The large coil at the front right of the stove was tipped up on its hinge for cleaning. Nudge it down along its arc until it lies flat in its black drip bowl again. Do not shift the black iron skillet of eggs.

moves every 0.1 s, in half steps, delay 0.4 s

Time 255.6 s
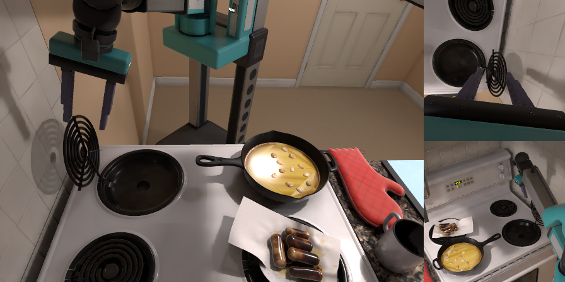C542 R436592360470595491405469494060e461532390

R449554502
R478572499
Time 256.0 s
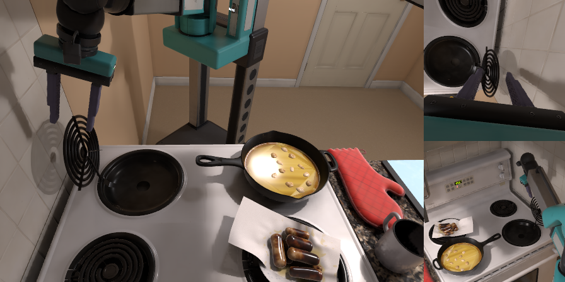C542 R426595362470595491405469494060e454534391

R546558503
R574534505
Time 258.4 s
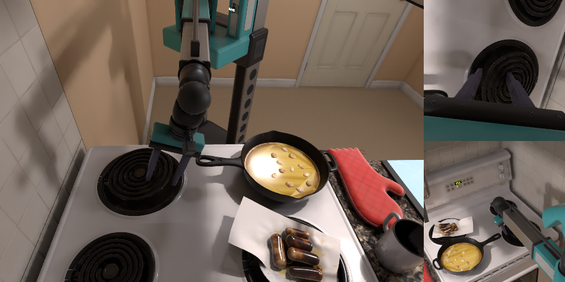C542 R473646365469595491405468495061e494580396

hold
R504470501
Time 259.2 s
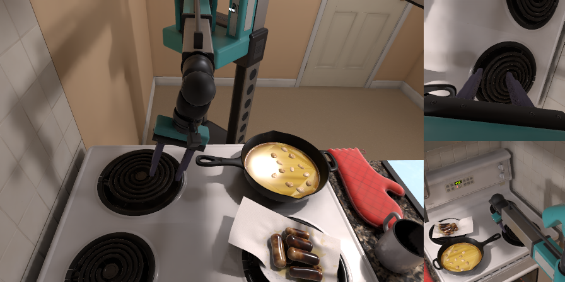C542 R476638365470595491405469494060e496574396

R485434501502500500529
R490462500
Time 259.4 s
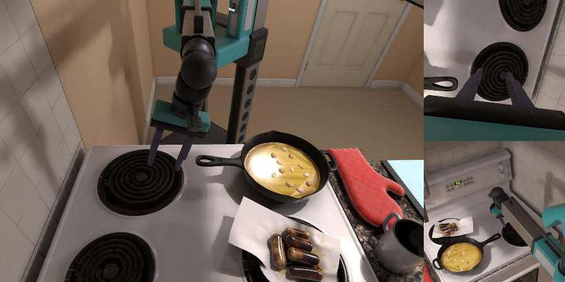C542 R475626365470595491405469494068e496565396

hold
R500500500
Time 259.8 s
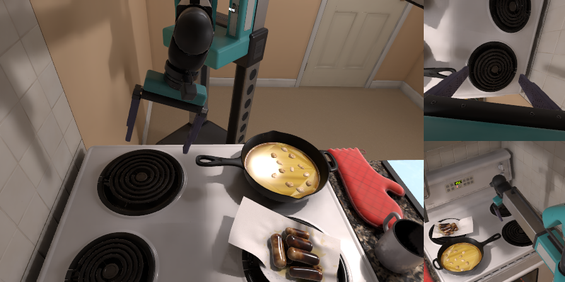C542 R472610365470595491405469494128e493549396

hold
hold
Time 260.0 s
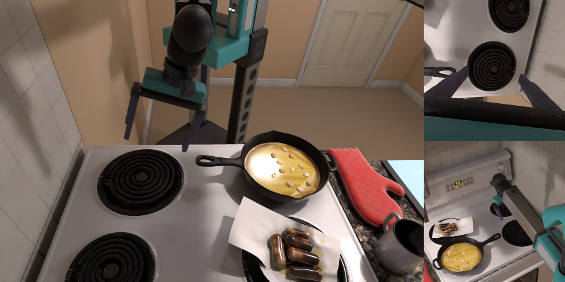C542 R472610365470595492405469494128e493548396

hold
hold
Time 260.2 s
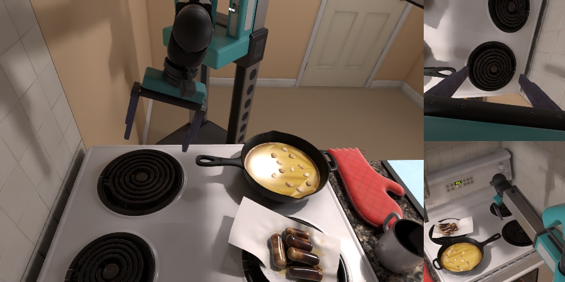C542 R472610365470595492405469494128e493548396

hold
hold
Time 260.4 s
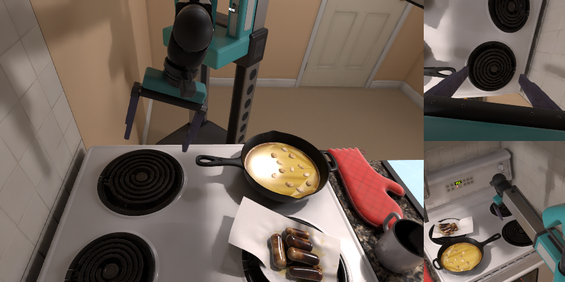C542 R472610365470595492405469494128e493548396

hold
hold
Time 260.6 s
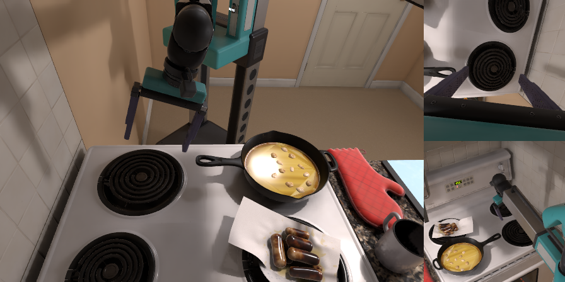C542 R472610365470595492405469494128e493548396

hold
hold
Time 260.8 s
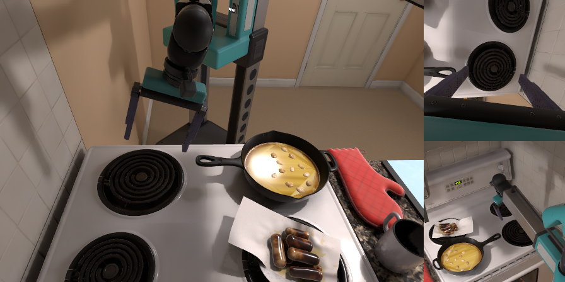C542 R472610365470595492405469494128e493548396

hold
hold
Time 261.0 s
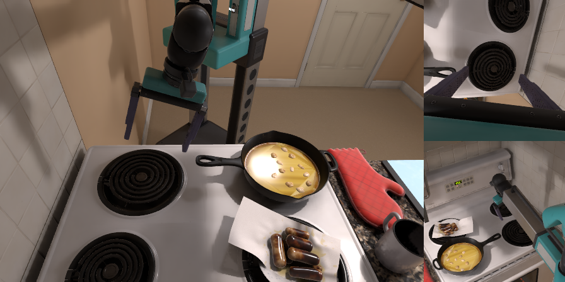C542 R472610365470595492405469494128e493548396

hold
hold
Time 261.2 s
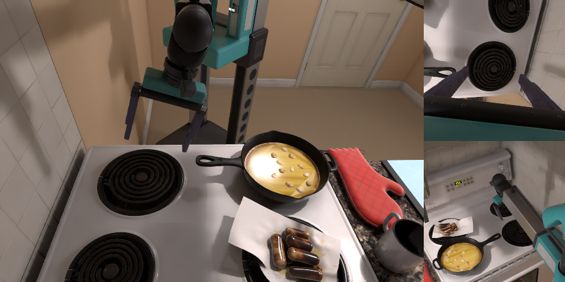C542 R472610365470595492405469494128e493548396

hold
hold
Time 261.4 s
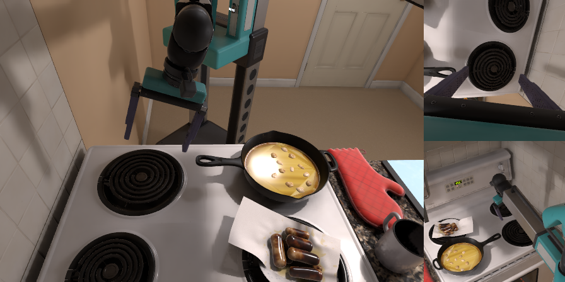C542 R472610365470595492405469494128e493548396

done
